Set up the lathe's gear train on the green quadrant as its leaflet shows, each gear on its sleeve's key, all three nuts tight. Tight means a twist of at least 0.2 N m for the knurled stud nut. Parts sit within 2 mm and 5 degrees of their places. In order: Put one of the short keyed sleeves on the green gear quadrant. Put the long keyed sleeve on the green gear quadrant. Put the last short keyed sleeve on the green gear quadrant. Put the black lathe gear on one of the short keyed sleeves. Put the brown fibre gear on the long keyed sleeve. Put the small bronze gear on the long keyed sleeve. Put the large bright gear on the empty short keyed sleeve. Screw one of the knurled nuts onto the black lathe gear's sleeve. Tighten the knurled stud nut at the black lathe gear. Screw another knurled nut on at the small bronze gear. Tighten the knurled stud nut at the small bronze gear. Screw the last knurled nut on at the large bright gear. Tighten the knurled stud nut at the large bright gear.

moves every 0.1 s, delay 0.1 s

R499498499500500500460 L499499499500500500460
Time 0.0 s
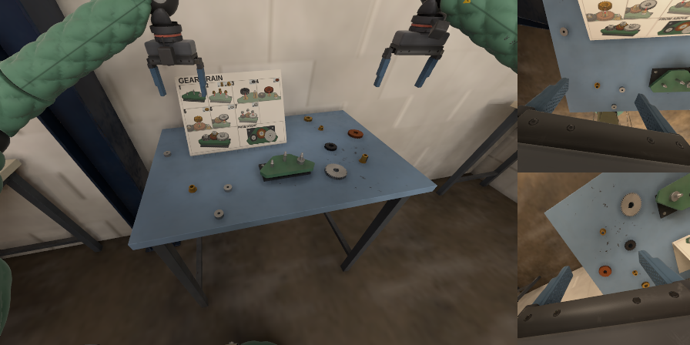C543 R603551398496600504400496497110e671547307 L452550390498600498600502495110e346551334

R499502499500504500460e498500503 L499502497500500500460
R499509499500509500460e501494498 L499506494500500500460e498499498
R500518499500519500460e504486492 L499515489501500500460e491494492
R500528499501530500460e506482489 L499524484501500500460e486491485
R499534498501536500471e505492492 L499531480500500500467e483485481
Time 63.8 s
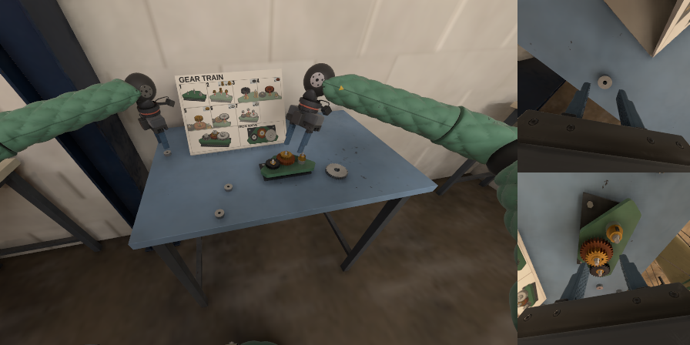C543 R530599387475593474569498428051e649564332 L409607404497600500567502426044e327561310

R542509494505504493540
R540510495506504493540
R541511495506504492540e521496478
R541511495505503492520
R540510495505503493500
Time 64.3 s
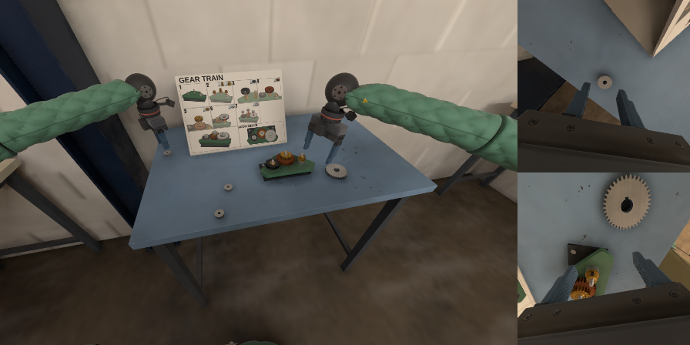C543 R552606385487598485564497423091e662563319 L409607404497600500567502426044e326561310

R540512495505504492500
R538510495505504492500
R529507496504503494500
R518504497502501497500
R509501498501501498500
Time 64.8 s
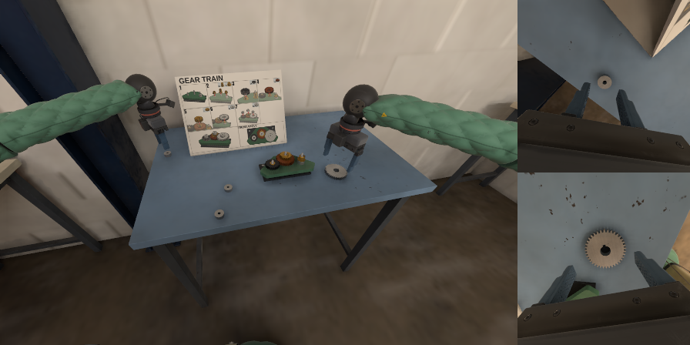C543 R570611384498600494559496419097e671562307 L409607404497600500567502426044e326561310

hold
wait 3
R501499499
R500499499
hold
R500499499
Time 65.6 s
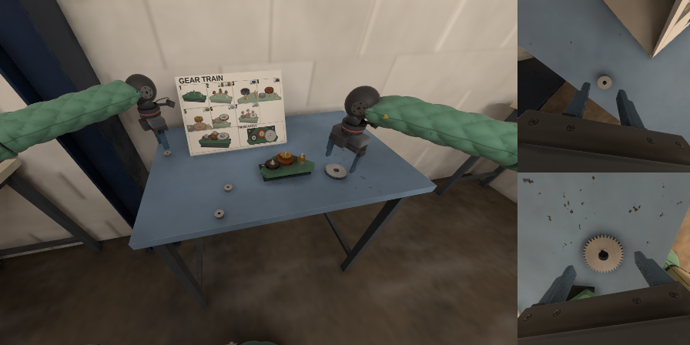C543 R572611384499600494558496419097e672562306 L409607404497600500567502426044e326561310

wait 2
R500503499
R500509499
R500517500
R500522500e498507503
R501520499e497508503
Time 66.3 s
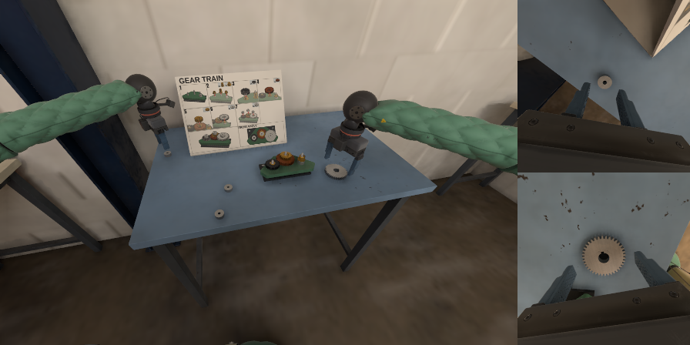C543 R572616384499600494558496419097e672564306 L409607404497600500567502426044e326561310

R501512499e497507503
R500505499
R500501499
hold
hold
R501499499500500500460
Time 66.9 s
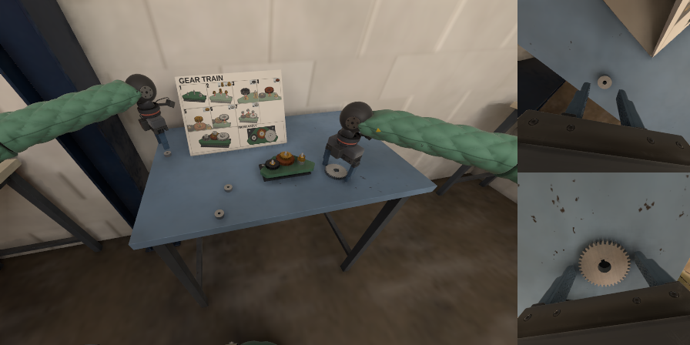C543 R572622384499600494558496419097e672565306 L409607404497600500567502426044e326561310

R501499498500500500460
R501499498500500500460
R500498499500500500460
R500498499500500500490
R500498499500500501490
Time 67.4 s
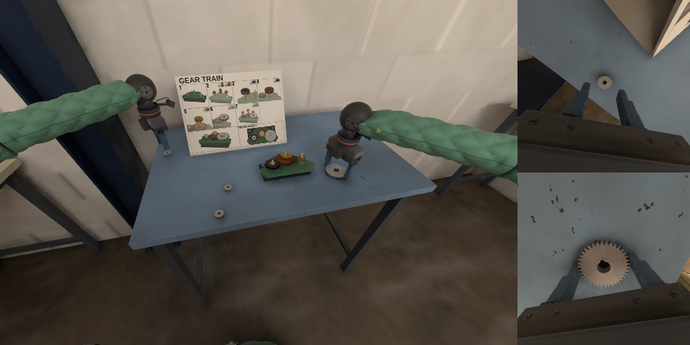C543 R572622384500600494558495419079e672565306 L409607404497600500567502426044e326561310

R501495499500500501490
R501490499
R500478499
R498465500
R488458501501502500500
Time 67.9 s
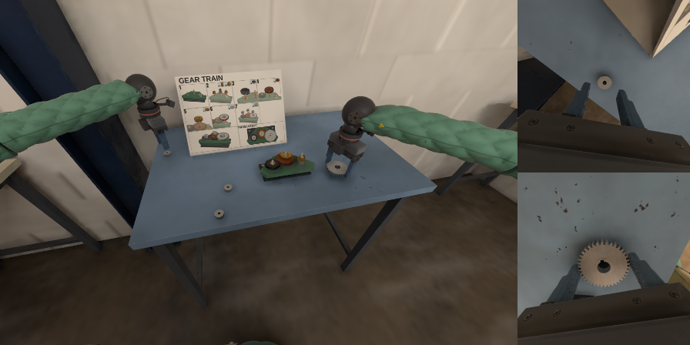C543 R572616384499600494558496419079e672564305 L409607404497600500567502426044e326561310

R473462501500506499500
R460468503500510500500e473489536
R453472505500511500500e468489540
R453473505500511500500e465491540
R455474503500511500500e465492537
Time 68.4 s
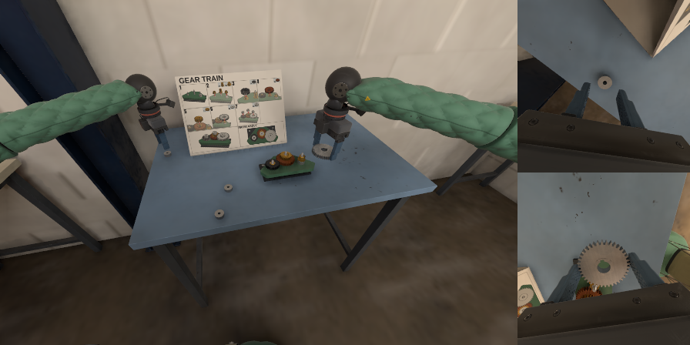C543 R553599386499600494545496411079e663557319 L409607404497600500567502426044e326561310

R463483502500510501500e472495528
R474498501501507501500
R487511499500504500500
R496514499
R500509500
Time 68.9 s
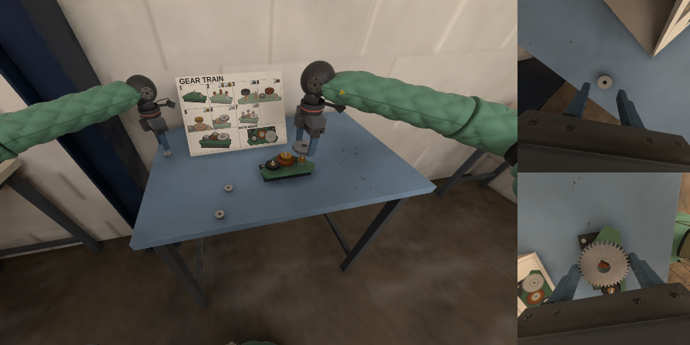C543 R539598387498600494533495406079e651556331 L409608404497600500567502426044e327561310

hold
hold
hold
hold
R501503498
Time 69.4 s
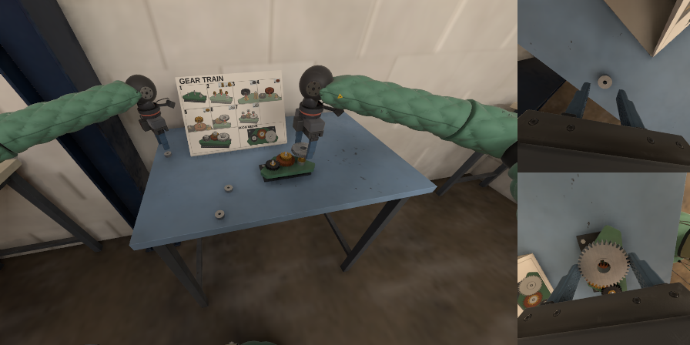C543 R539600387498600494533495406079e651557331 L409608404497600500567502426044e326561310

R501507498501500501500
R501508498
R501506498
R501503498
R501499499
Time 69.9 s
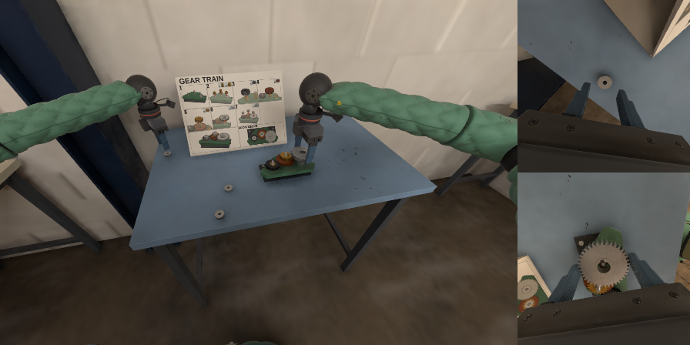C543 R539604386497600495533496406079e651560330 L409608404497600500567502426044e326561310

hold
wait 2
R502498499
R503498500
R503499500500501500500
R502500499
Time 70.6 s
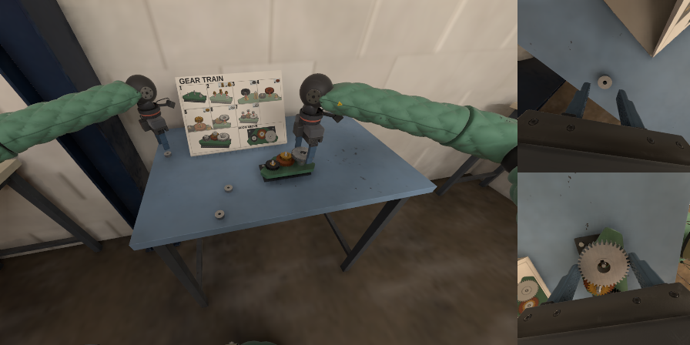C543 R539605387497600495533496406079e652560330 L409608404497600500567502426044e326561310

R501501498
R500501498
R500501499
R501501499
R501502498
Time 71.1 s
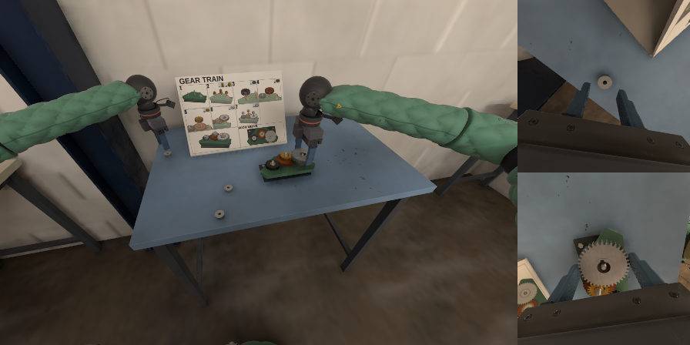C543 R539606387497600495532496405079e652561330 L409608404497600500567502426044e326561310

R501503498
R501503498
R501503499
hold
hold
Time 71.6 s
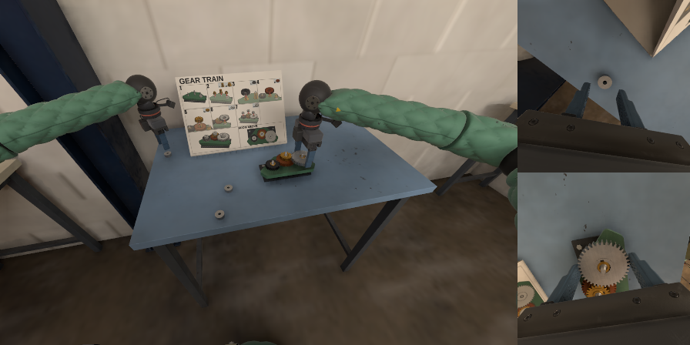C543 R539609387497600495532496405079e652562330 L409608404497600500567502426044e326561310

hold
R502500499500500500514
R502499499500500500508
hold
hold
hold
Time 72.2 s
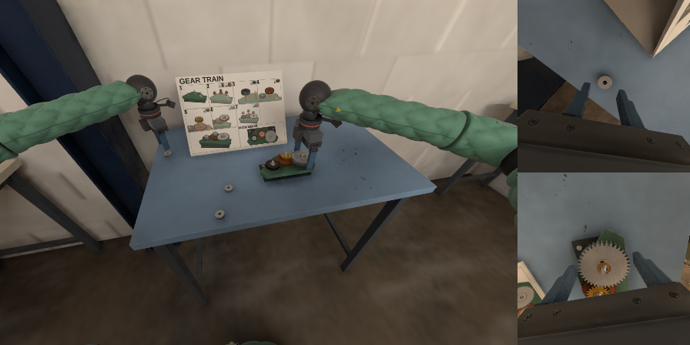C543 R540609387497600495532496405087e652562330 L409608404497600500567502426044e327561310

R501497499 L501499499
R501493499 L501503499
R501487498500499500500 L501509499
R503479496500495500500 L502517498
R506474492500489500460 L502522497
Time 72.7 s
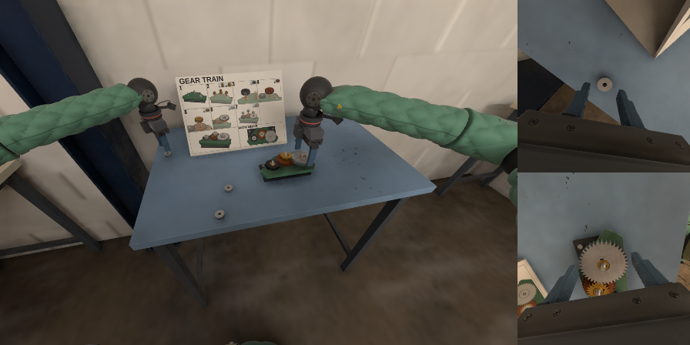C543 R540605386497600495534496406087e652561330 L409611404497600500567502426044e327562310

R509480487500477500460 L502518498
R512489482500465500460 L502511498
R513495480500461500471e510499490 L501504498
R515496479500460500500e513499487 L501500499
R515497479500459500500e512500487
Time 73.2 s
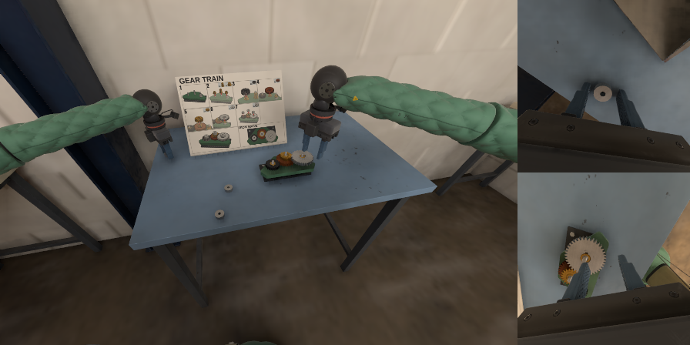C543 R544598379501600495578496437045e657557325 L409618403497600500567502426044e327565309

R515498479500459500500
R514499480500460500500
R514497480500459500500
R514498480500460500500
R515498479500460500500
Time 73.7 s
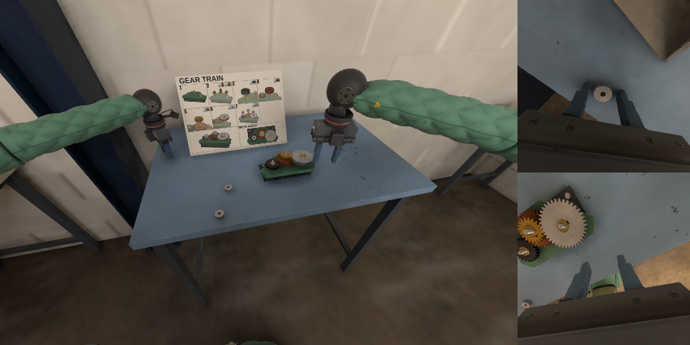C543 R551597368504600497599496509044e665557316 L409618404497600500567502426044e327565310

R515498478500460500500e513500483
R515497478500460500500
R514497479500460500500
R514497479500459500500
R514497480500461500500
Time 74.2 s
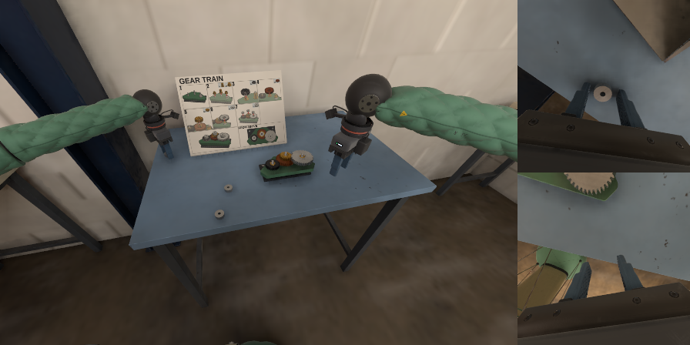C543 R558597356505600501566496575044e673557306 L409619404497600500567502426044e326565310

R514498480500463499500
R510498485499473499500e508498489
R506498490499482500500
R503498495500491500500
L500499499
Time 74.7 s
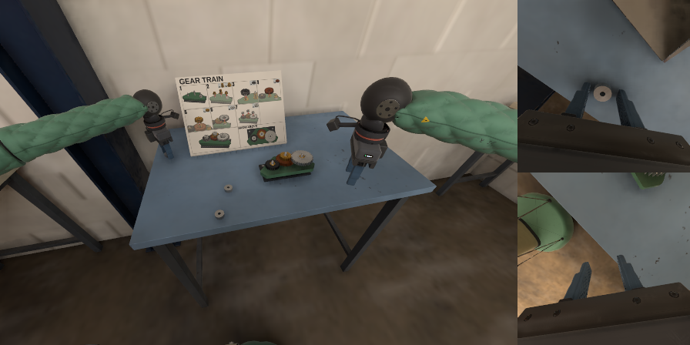C543 R563596348505600504520496598044e678557297 L409619404497600500567502426044e326566310

hold
R500499499
L500498499500500500460
L500498499500500500460
L501498499500500500460
hold
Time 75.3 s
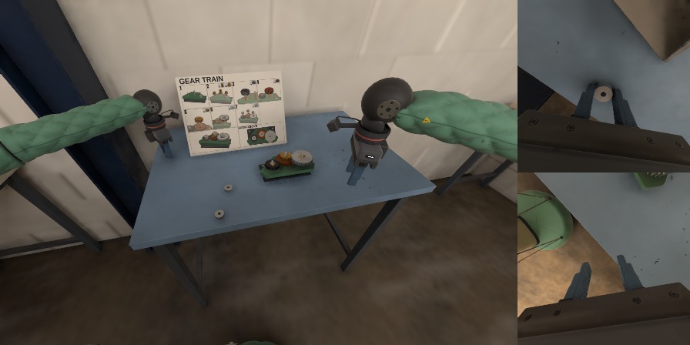C543 R563596347505600504519495598044e678557297 L409619404497600500567502426027e326566310

L500497499
L500492499
L500484499
L502472499
L506463498500498500500
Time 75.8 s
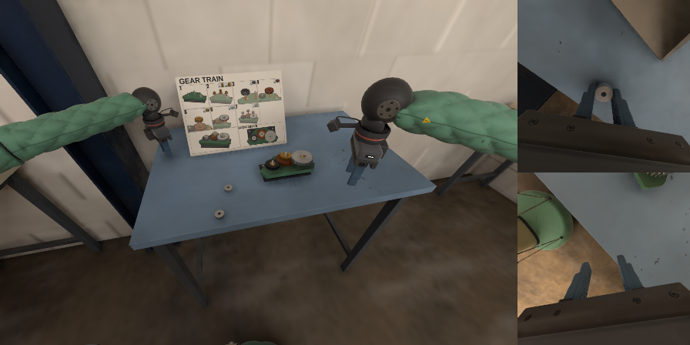C543 R563596347505600504519495598044e678557297 L409616404497600500567502426026e326565310

L522466493500488500500
L539477488500478500500e515495522
L550487485500473500500e518498525
R501499499 L551493485500473500500e520501526
L553494484500472500500e523503528
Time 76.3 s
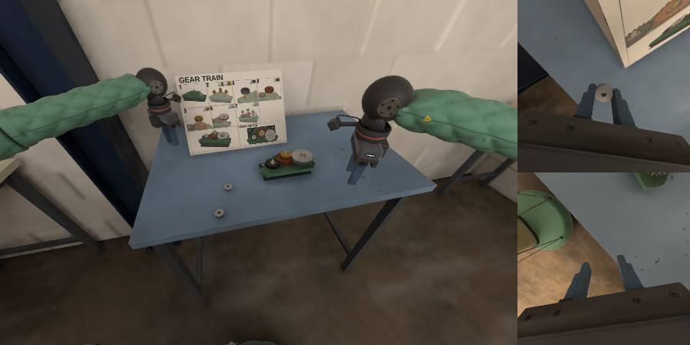C543 R563595347505600504519495598044e678557297 L425601401497600500585502447026e330560316

L551494484500472500500e525504529
L550492485500472499500e526502529
L551492485500472499500e527502529
L553492485500472499500e531501531
L552492486500473500500
